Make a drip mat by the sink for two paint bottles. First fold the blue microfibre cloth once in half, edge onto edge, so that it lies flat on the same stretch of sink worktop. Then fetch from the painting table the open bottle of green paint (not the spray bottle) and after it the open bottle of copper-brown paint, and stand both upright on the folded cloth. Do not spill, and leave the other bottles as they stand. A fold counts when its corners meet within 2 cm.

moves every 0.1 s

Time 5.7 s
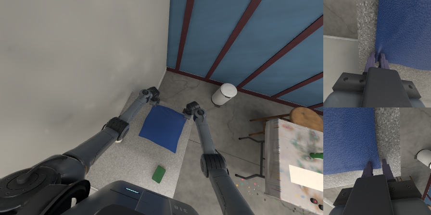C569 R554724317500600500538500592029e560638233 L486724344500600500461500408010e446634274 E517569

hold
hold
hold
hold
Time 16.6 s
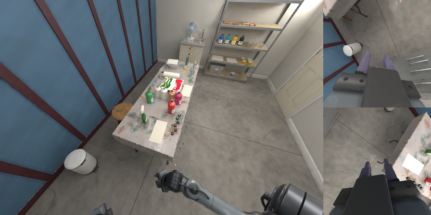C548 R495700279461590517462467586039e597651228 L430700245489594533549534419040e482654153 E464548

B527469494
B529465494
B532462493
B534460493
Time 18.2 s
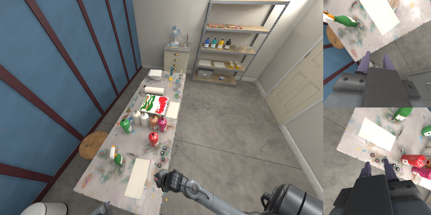C548 R494700279461590517462467586039e597651228 L430700245488594533549534419040e482654153 E464548

B546445490
B546446490
B545447490
B543449491
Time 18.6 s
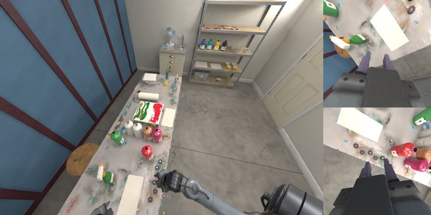C548 R494700279461590517462467586039e598651231 L430700245488594533549534419040e482654156 E464548

B542451491
B540453491
B538455491
B536458492
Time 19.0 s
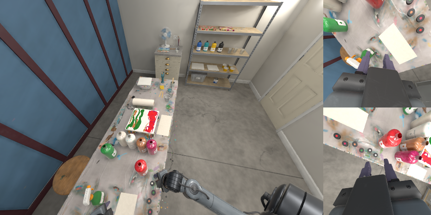C548 R495700279461590517462467586039e597651228 L430700245489594533549534419040e482654153 E464548

B534461493
B531464494
B528467494
B525470494
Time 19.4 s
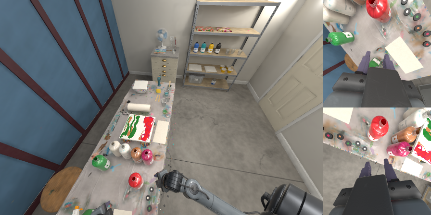C548 R495700279461590517462467586039e597651228 L430700245489594533549534419040e482654153 E464548

B523474495
B519478496
B516481497
B513485497
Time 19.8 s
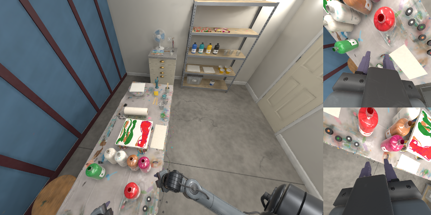C548 R495700279461590517462467586039e597651228 L430700245488594533549534419040e482654153 E464548

B509489498
B505494499
hold
hold
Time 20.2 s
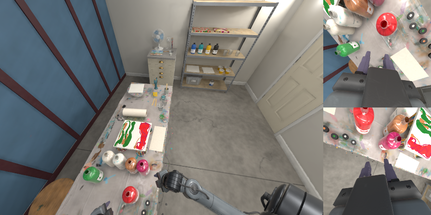C548 R495700279461590517462467586039e596651228 L430700245489594533549534419040e482654153 E464548

hold
hold
hold
hold
R494500504500505500514 L493500505501493500514
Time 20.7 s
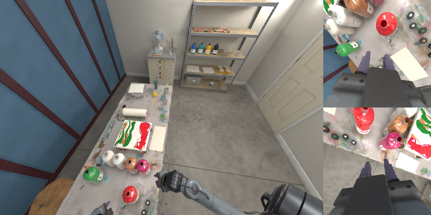C548 R495700279461590517462467586039e597651228 L430700245489594533549534419040e482654153 E464548

R488500507500510500500 L485500510502486500500
R483501511500512501500 L477500515503483500500
R481501512500512501500 L474501517504483500500
R479501513500511501500 L473501518504483500500
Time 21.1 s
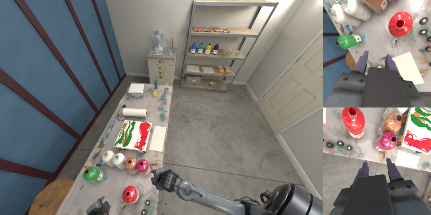C548 R488700283463590523477467592053e594653242 L421700251481593533566537435054e469655152 E464548

R478501513500511501500 L473500518504484499500
R479501513500511502500 L473501518505484499500
R479501513500511502500 L474501519505484499500
R478501512499511502500 L473501518505484498500
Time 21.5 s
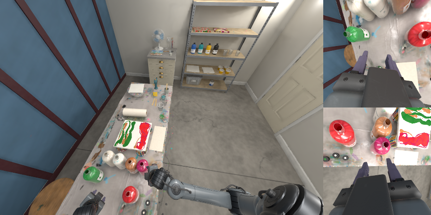C548 R478701288466589529494467594053e585655252 L409701259474591533581539456054e460655159 E464548

R478500513499512503500 L473501519506485498500
R478501512498512504500 L474501519507485498500
R478501512498511504500 L475501518507485497500
R478501512498510505500 L474501518507485496500
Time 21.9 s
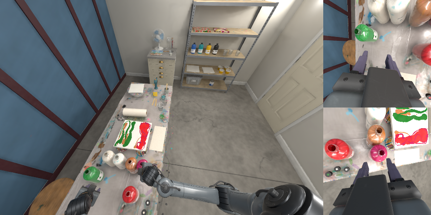C548 R469701294467588533512469594053e574656255 L398701267470588536590539480054e457656168 E464548

R478501512498511505500 L474500519507486496500
R478503511497511506500 L475500519508486495500
R478503512497511506500 L474501518508486494500
R479505512496511506500 L475503519508486494500
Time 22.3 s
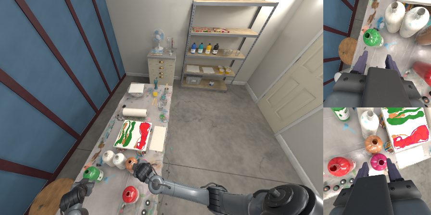C548 R459702299465587535530475592053e563656253 L386702276469587539595532504054e456655180 E464548

R478505512496511507500 L474504519509486494500
R479507511496511508500 L474506518509487493500e498493532
R480509511496510508500 L476509517509487492500
R481511511496510508500 L478512518509487492500
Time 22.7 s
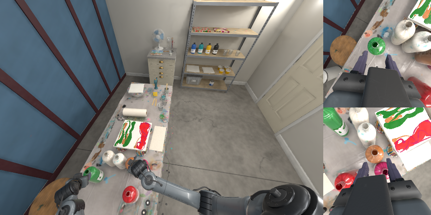C548 R449706304461585535547486587053e552655248 L375705284470584544594519527054e454651194 E464548

R482512509496511508500 L479514516509487492500
R485511506495511509500 L484513512508487491500
R490508505495510509500e492497496 L490510508508489491500
R496504502497506505500e499499501 L496506504505493494500
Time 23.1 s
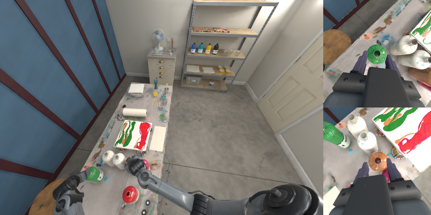C548 R443710307457583536560497580053e545653245 L368710289472583549589504544054e450647204 E464548

R499501501 L499502501
hold
hold
hold
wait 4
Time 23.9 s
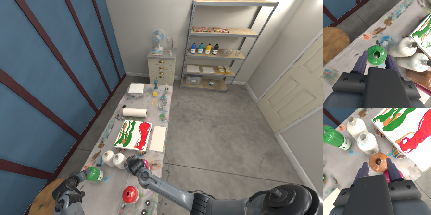C548 R442711308456582536563500578053e545653245 L367711290473582550588500548054e450646205 E464548

L498512506500501500492
L496523511
L496525510
L497523506
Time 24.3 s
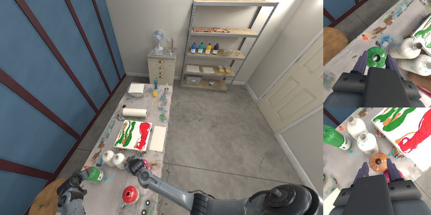C548 R442711308456582536563500578053e545653245 L366718293473582550588500547047e444643208 E464548

L499519503
L500513501
L501506500
L501502499
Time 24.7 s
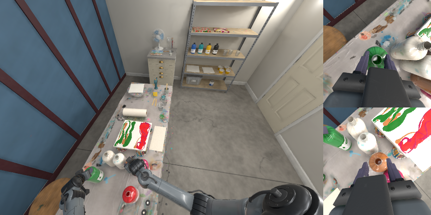C548 R442711308456582536563500578053e545653245 L366724294473582550588500547046e440640210 E464548

hold
L500500500500500500460
L500500500500500500460
L500500500500500500460
hold
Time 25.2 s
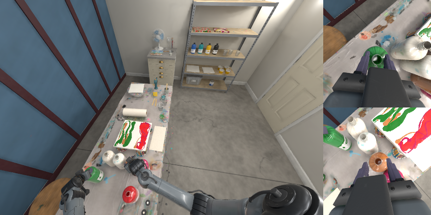C548 R442711308456582536563500578053e545653245 L366724294473582550588500547036e440640210 E464548

L500500500500500500460
L500501500500500500470
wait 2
L500500500
L500493500
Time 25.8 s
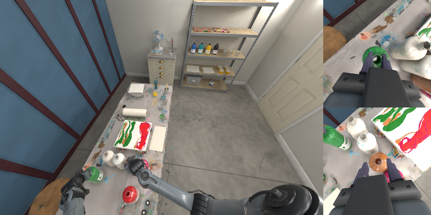C548 R442711308456582536563500578053e545653245 L366724294473582551588500547027e440641210 E464548

L500482500
L498466502
L497455502
L498455501
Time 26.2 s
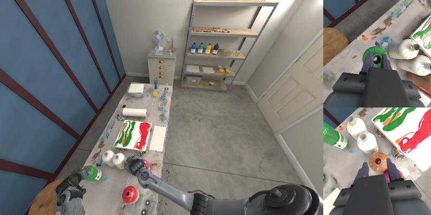C548 R443711308456582536563500578053e545653245 L366712294473582550588500547027e445644207 E464548

L499461501
L499475501
hold
hold
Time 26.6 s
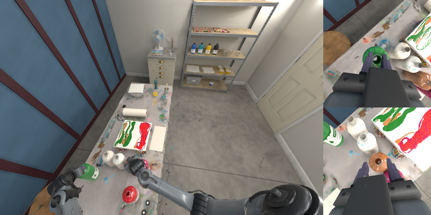C548 R442711308456582536563500578053e545653245 L366702294473582550588500547027e448645207 E464548

hold
hold
hold
L499497501
L498497501
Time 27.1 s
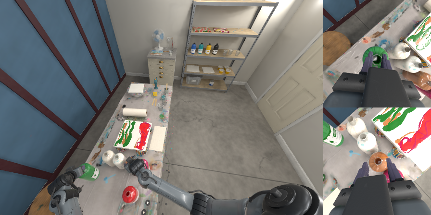C548 R443711308456582536563500578053e545653245 L366702294473582550588500547027e448645207 E464548

L498497501
hold
hold
R493510506500500500492e496498512 L500480500
R488521511e489496518 L500461500
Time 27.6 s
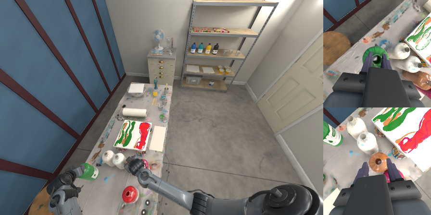C548 R441713308456582536563500578053e544653248 L366699294473582550588500547027e448645207 E464548

R489524511e487495514 L498449502
R493524505500501501500e490495511 L499447501
R497520501e496496510 L500450500
R499513501500500500500e498498508 L500458501
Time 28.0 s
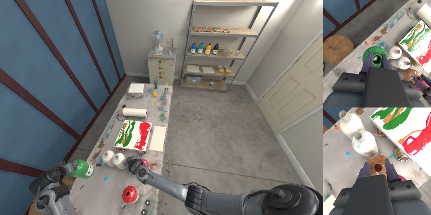C548 R438723311456582537564500577045e540651253 L366678294473582550588500547027e449644209 E464548

R500506500e500500504 L500475501
R500502500
L500498500
R500500501500500500460
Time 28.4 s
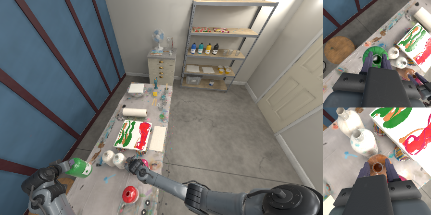C548 R438725311456582536564500577045e540651254 L366672294473582550588500547027e448644209 E464548

R499499501500500500460 L499497500
R499499501500500500460
hold
hold
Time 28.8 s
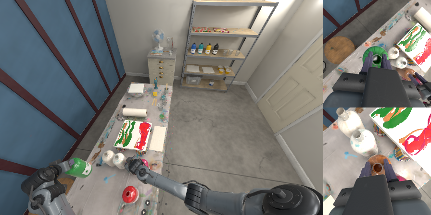C548 R438724311456582536564500577033e540651254 L366672294473582550588500547027e448644209 E464548

R500500500500500500467
hold
hold
R501500500 L500497500
R500493500 L500494500501499500500
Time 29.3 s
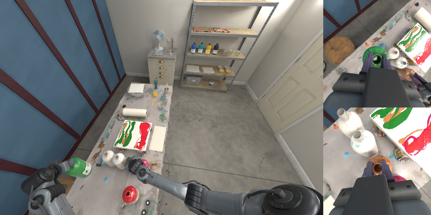C548 R438724311456582537564500577027e540651254 L366672294473582550588500547027e448644209 E464548

R500483500 L501490501501498500500
R498467501 L504487505500498501500
R498456501 L507486509500498501500
R498450501 L510489511
